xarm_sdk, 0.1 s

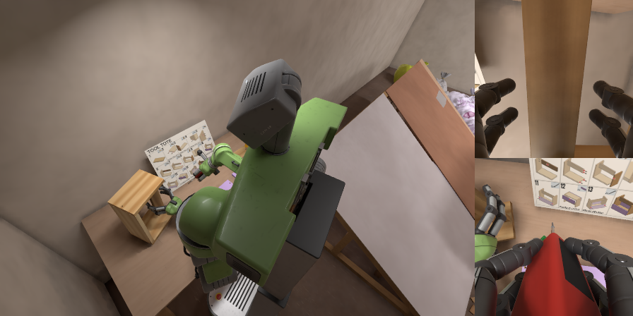R 429 -160 255, 53 5 -85, -3 -100 -8, 21, tips 19 -18 145, 18 19 146, -18 16 145, -18 -16 145. L 579 36 158, 99 13 0, -13 99 0, 85, tips 19 51 147, 18 -50 147, -18 -50 147, -18 50 147. Base. Camera -77 367 1158, 33 -59 -74, -85 -52 3
right.set_servo_cartesian([428.7, -159.8, 255.0, -174.6, -31.9, -4.4])
right.set_gripper_position(140)
right.move_thumb(18.7, -18.1, 145.4)
right.move_index(18.4, 18.7, 146.0)
right.move_middle(-18.4, 15.9, 145.2)
right.move_ring(-18.4, -16.2, 145.3)
left.set_servo_cartesian([578.5, 35.5, 158.3, 146.9, 89.8, 154.5])
left.set_gripper_position(570)
left.move_thumb(18.5, 50.5, 146.8)
left.move_index(18.4, -50.1, 146.9)
left.move_middle(-18.4, -50.2, 146.8)
left.move_ring(-18.4, 50.5, 146.7)
base.move(0.0, 0.0, 0.0)

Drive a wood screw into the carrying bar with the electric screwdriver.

right.set_servo_cartesian([428.3, -159.8, 255.9, -174.6, -31.9, -4.3])
right.set_gripper_position(40)
right.move_thumb(15.7, 16.1, 125.4)
right.move_index(28.4, -31.3, 110.0)
right.move_middle(-11.4, -32.0, 106.2)
right.move_ring(-10.4, 31.7, 107.3)
left.set_servo_cartesian([578.2, 35.5, 158.6, 155.4, 89.8, 163.1])
left.set_gripper_position(561)
left.move_thumb(18.5, 47.1, 146.8)
left.move_index(18.4, -48.2, 146.9)
left.move_middle(-18.4, -47.8, 146.8)
left.move_ring(-18.4, 48.1, 146.7)
base.move(0.0, -0.1, 0.0)
